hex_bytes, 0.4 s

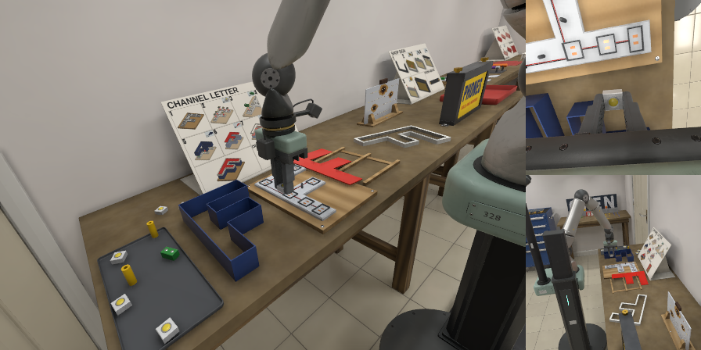R 12 271 487, -1 100 0, 56 0 -83, 23. Camera 1148, -6 44 89, 99 12 0

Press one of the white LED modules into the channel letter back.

AAB7F695E804810715DD1
